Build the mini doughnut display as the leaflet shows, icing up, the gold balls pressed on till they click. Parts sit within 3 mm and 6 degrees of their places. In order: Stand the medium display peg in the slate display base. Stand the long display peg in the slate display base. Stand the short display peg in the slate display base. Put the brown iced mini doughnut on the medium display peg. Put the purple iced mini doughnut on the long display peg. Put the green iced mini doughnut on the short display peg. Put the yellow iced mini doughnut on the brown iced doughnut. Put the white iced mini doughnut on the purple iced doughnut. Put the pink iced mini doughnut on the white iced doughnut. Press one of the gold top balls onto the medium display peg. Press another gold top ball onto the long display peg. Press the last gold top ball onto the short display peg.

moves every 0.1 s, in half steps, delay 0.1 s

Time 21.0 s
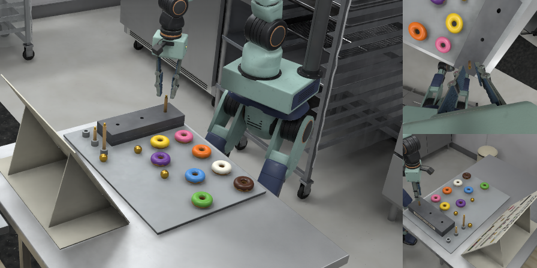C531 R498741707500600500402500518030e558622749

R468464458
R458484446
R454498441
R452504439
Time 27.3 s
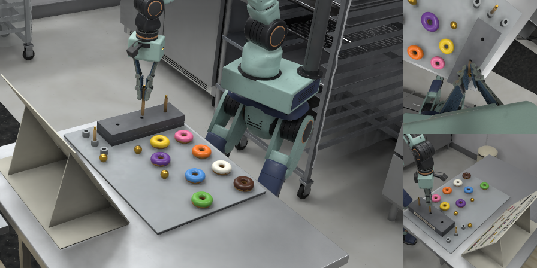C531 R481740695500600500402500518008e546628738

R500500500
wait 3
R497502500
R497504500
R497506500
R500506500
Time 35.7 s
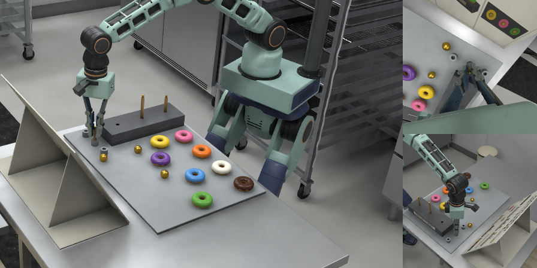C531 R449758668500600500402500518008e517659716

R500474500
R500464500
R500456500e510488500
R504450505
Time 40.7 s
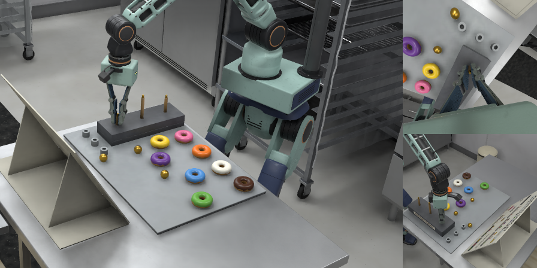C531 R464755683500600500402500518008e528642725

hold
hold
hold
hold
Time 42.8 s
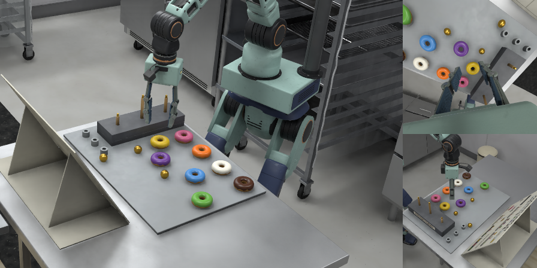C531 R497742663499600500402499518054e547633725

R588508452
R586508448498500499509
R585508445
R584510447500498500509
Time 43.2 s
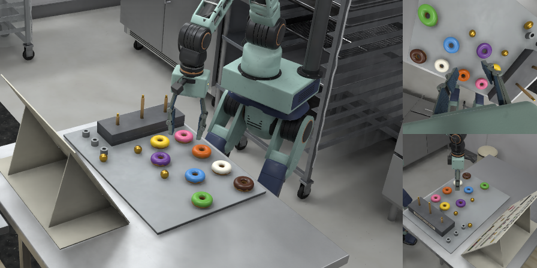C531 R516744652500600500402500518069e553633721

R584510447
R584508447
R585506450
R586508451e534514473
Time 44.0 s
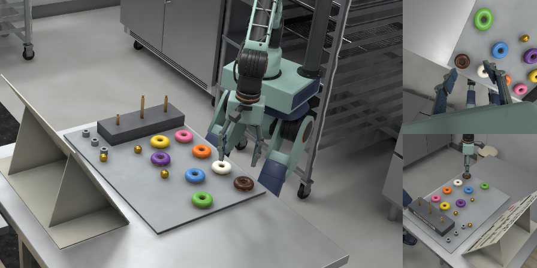C531 R552749631499600500402499518076e566638709

R522556486
R506554495
R501544498
R502536501
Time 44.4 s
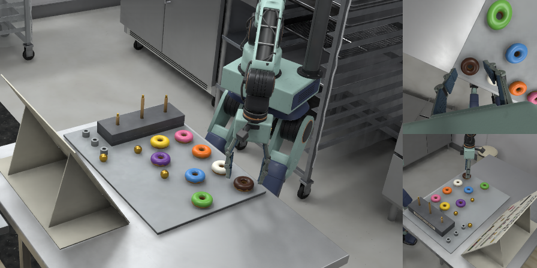C531 R556761628500600500402499518076e567643702

R502526501
R500518503
hold
R500502500
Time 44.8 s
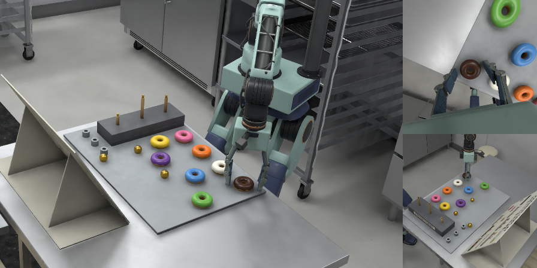C531 R557766629500600500402500518076e567646700

hold
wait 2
R500498500500500500475
hold
R500500500
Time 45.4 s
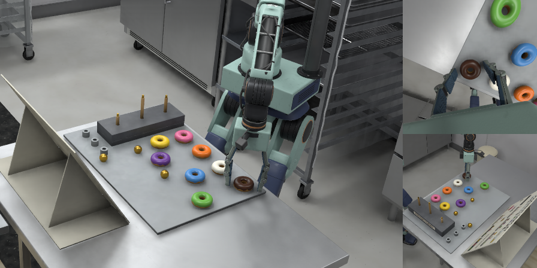C531 R557766628500600500402500518075e567646700

hold
hold
hold
hold
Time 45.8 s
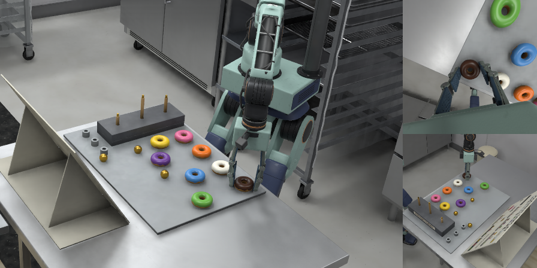C531 R557766628500600500402500518053e567646700

hold
R500496500
R500488500
R499478502
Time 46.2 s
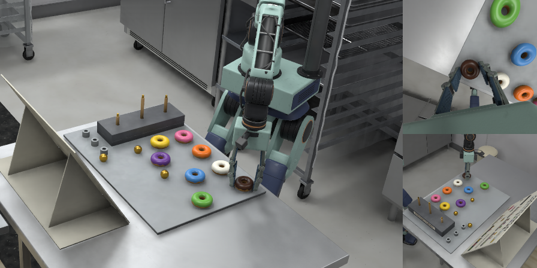C531 R557765628500600500402500518052e567645700

R499470502500500500497
R498460499500500500496
R500450497500500500509
R500440500
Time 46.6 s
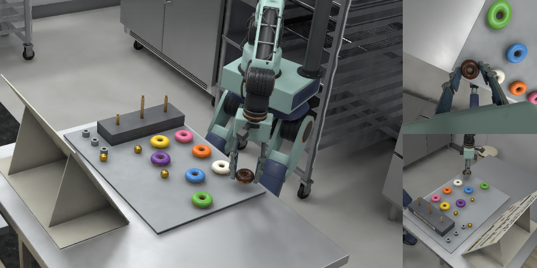C531 R556756628500600500402500518050e567642704

R498434506
R484432523
R467442543
R456462559
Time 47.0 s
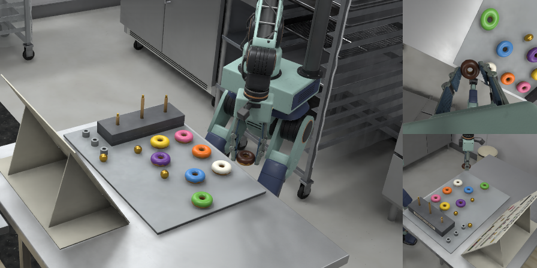C531 R554744632500600500402500517051e567638709

R453480567
R450492567
R447496568
R449496569
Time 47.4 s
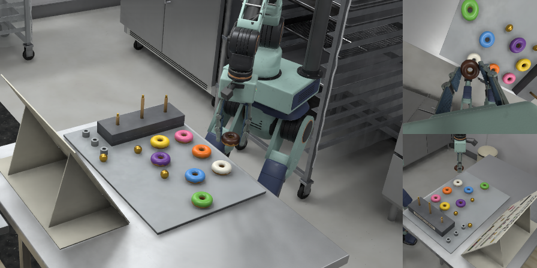C531 R544740646500600499402500518051e565630721

R449494569
R446492570
R444494568
R446494570
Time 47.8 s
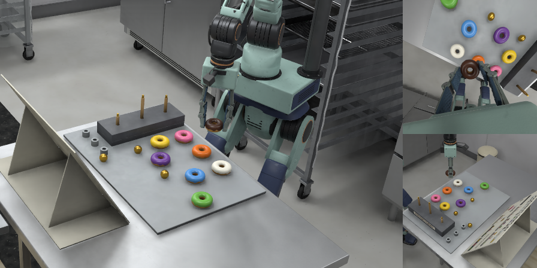C531 R532738661500600499402500518051e563626731

R448496571
R446496572
R446496570
R446494570
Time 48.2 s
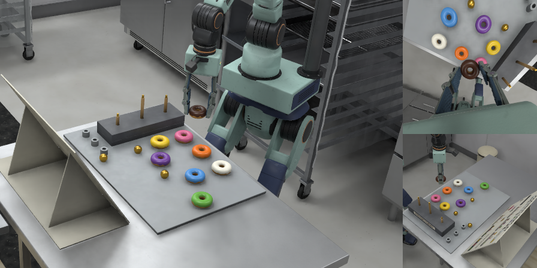C531 R520737677500600499402500517051e562623740

R448496571
R449494572
R452492569
R455492564
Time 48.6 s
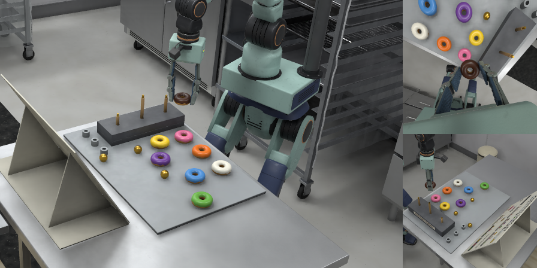C531 R509736692500600499402500517051e562622746

R457496560
R463500552
R470504542
R479514529
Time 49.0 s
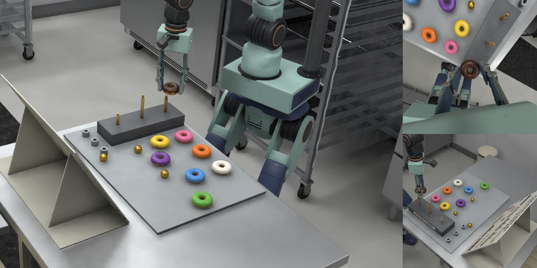C531 R500735704500600499402500517051e562621750

R487522518
R493522507
R497516500
R502510501
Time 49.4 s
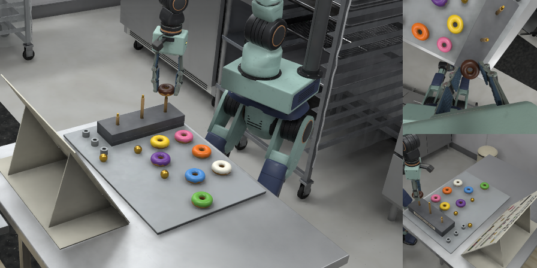C531 R498739708500600500402500518051e560622749

hold
R500502500
hold
hold
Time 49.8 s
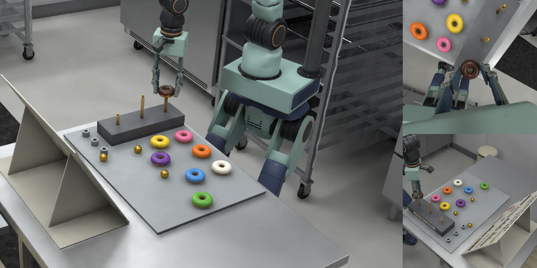C531 R498741708500600500402500518051e559622748

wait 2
R501502498
R501506498
R501512498
R501516498
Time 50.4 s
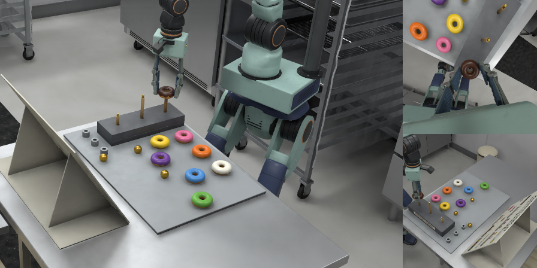C531 R498741707500600500402500518051e559622748

R501522498
R498526499
R500528500
R500530500
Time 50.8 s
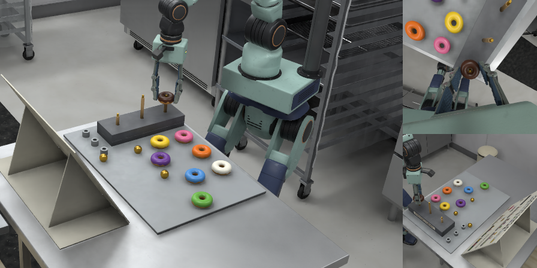C531 R498747707500600500402500518051e557623746

R502530501
R500528500
R498522499
R500518500
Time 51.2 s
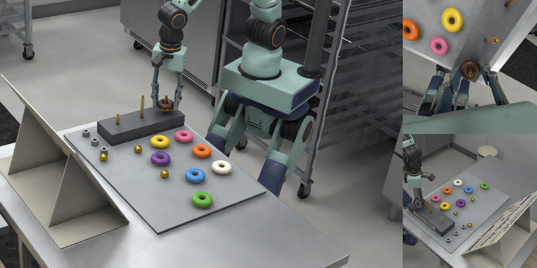C531 R498753707500600500402500518051e554624743

R500514500
R500510500
hold
hold
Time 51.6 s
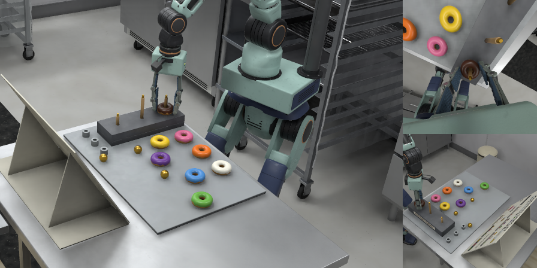C531 R498756707500600500402500518051e552625741

hold
hold
hold
R500500500500500500521
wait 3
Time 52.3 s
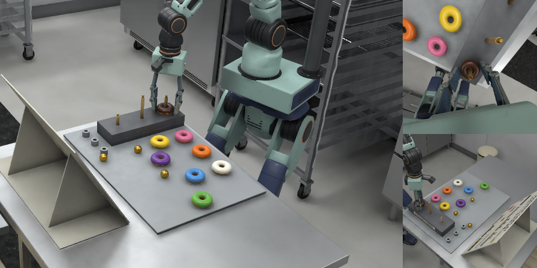C531 R498756707500600500402500518063e552625741

hold
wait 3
R500494500
R500488500
R500478500
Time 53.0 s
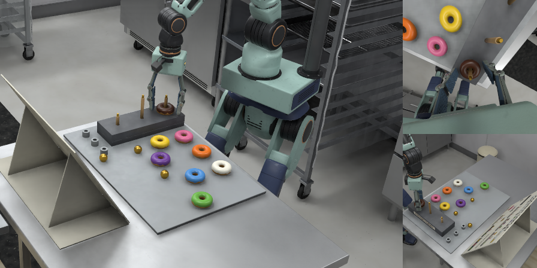C531 R498755707500600500402500518072e553625742

R500470500
R498460499
R498452499
R501442498
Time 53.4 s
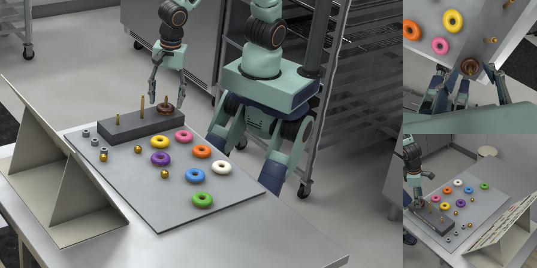C531 R498749707500600500402500518072e556623744

R502436497
R499434484
R498440464
R499466436
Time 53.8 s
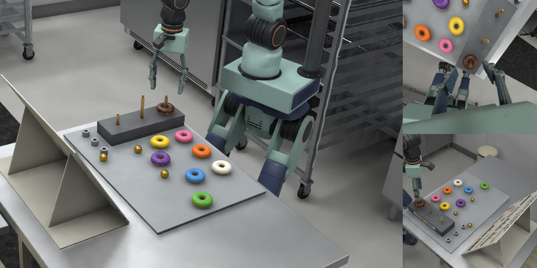C531 R498735706499600500402499518072e561621750

R499494414
R501508405
R502508406
R501508408
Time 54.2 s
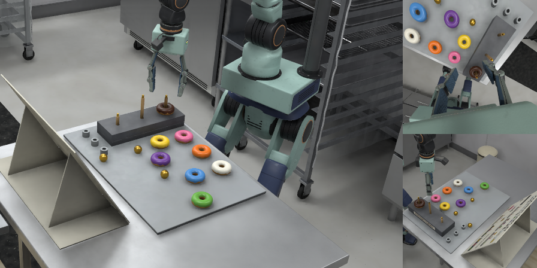C531 R498731689500600500402500518072e557624742

R500510407e481526437
R498510406
R501510405
R499524414
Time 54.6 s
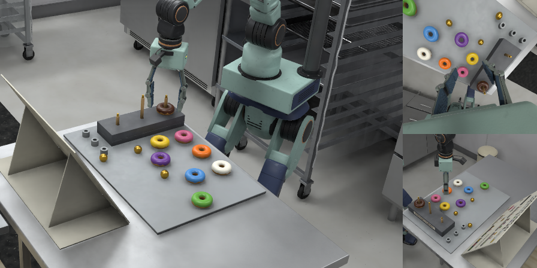C531 R498733669500600501402500518072e552629729

R500542424
R500564448
R500578473
R499578492
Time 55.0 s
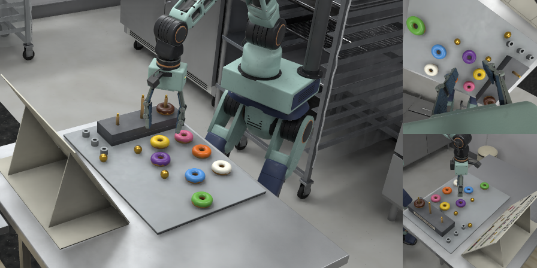C531 R498742653500600501402500518072e548637716

R498572499
R499560502
R499550502
R500540500
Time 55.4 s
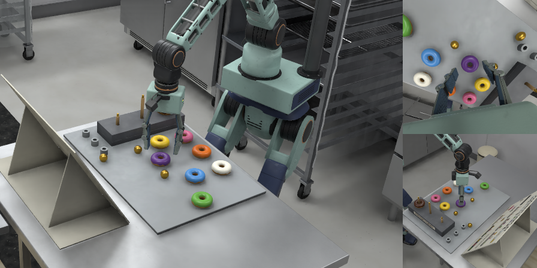C531 R498758652500600500402500518072e545643711

R502534501
R500524500
R499516502
R499508502
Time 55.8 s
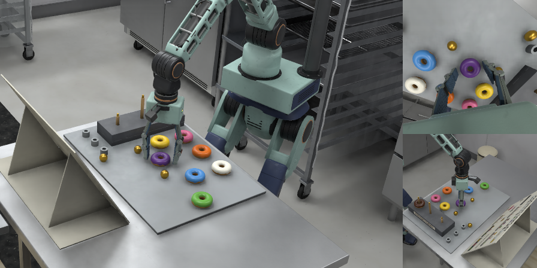C531 R498765652500600500402500518072e543646708

R500502500
hold
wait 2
R500500500500500500480
hold
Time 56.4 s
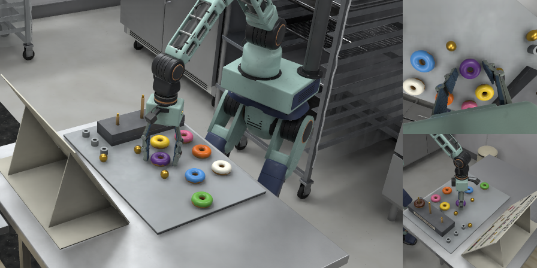C531 R498766652500600500402500518072e543646708

hold
hold
hold
hold
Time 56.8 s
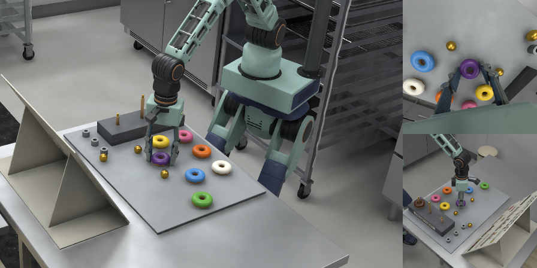C531 R498766652500600500402500518054e543646708

hold
hold
R500494500
R498486499
R498478499
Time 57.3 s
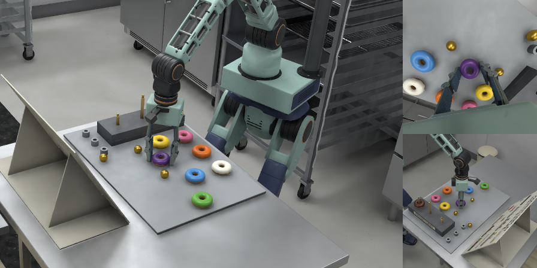C531 R498766652500600500402500518053e543645708

R499470502
R500460500
R501448498
R501436498
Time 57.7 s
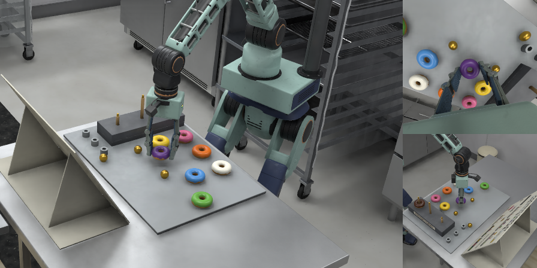C531 R498758651500600500402500518053e545642712

R500426503
R496420509
R491424523
R482442546
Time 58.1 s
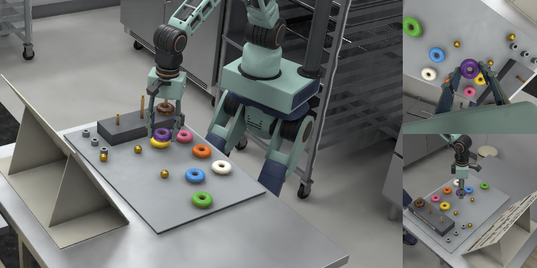C531 R498743652500600500402500518053e547638716

R474462568
R471480580
R471490582
R470492581
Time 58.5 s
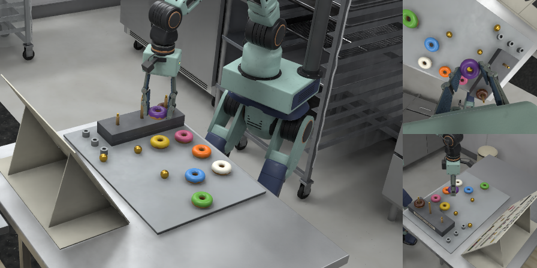C531 R493734665500600499402500517053e549632726

R469490579
R470490577
R472492571
R475494560
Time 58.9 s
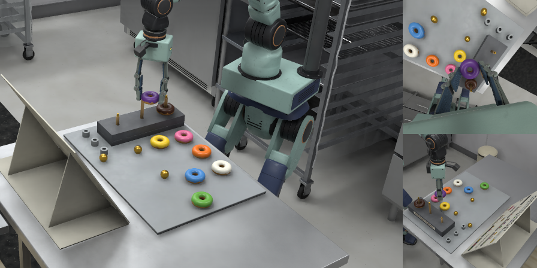C531 R486732683500600499402500518053e549628734

R478498548
R486508534
R491518523
R496520512
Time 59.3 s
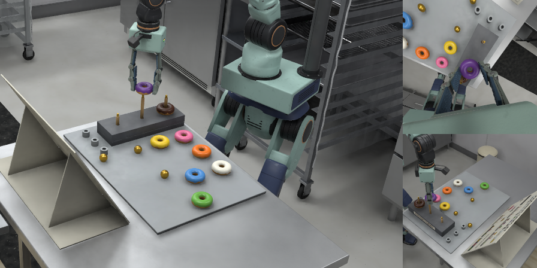C531 R482732694500600500402500518053e549627738

R498514503
R500508500
R502506501
hold
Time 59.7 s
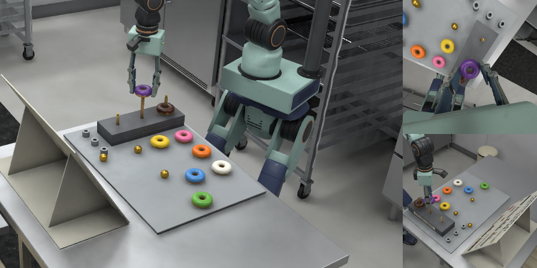C531 R481735695500600500402500518053e548627738

R500500500
hold
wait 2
R500504500
R500506500
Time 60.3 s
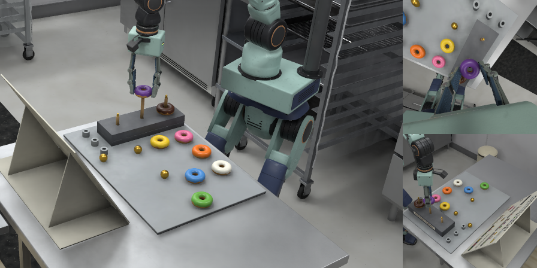C531 R481736695500600500402500518053e548627738

R500512500
R501516498
R500524500
R500528500
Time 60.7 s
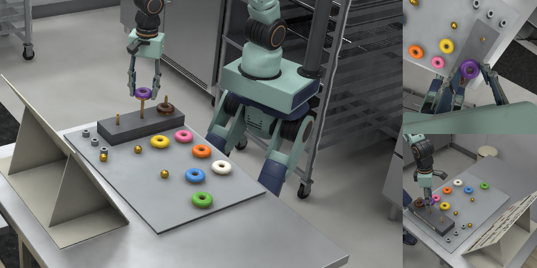C531 R481738695500600500402500518053e547628737

R500532500
R502534501
R500534500e493508483
R498532499
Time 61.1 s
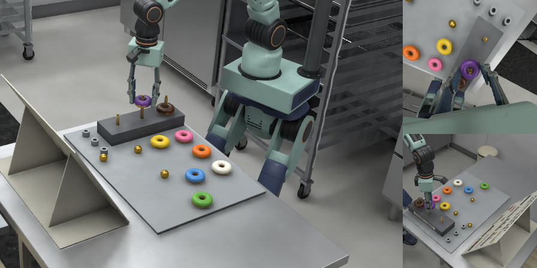C531 R481745695500600500402500518053e545629735

R500534500
R500532500
R500526500
R498520499
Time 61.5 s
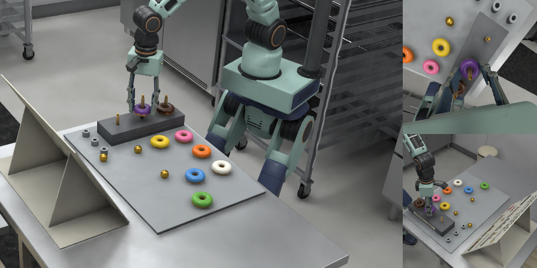C531 R481752695500600500402500518053e543631732

R500512500
R500508500
hold
hold
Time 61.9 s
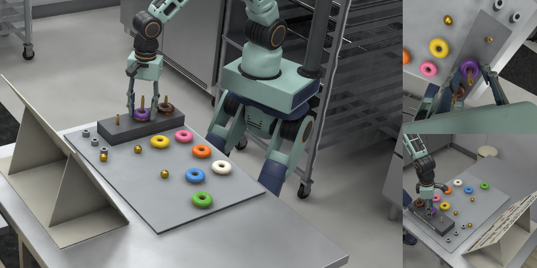C531 R481755695500600500402500518053e541632731

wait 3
R500500503
R500502503500500500519
hold
hold
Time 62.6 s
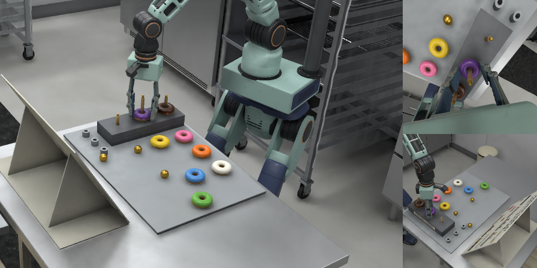C531 R481756695500600500402500518056e541632731

hold
hold
hold
R500494500
R500486500
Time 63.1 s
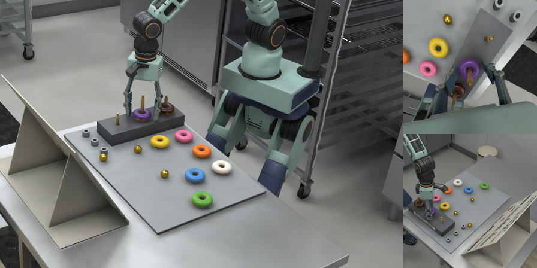C531 R481756696500600500402500518072e541632731

R497476500
R497468500
R497458500
R498448499
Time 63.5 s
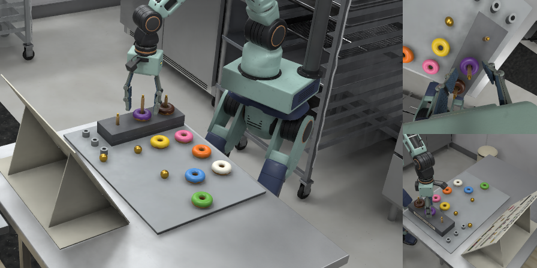C531 R481750696500600500402500518072e543631733

R501438498
R506436492
R520452465
R535476437
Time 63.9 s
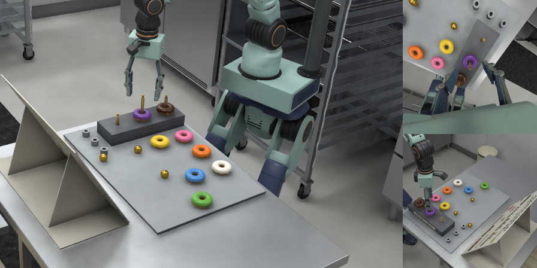C531 R481737694499600500402500518072e547628737

R546496417
R547508413
R548514411
R549516410
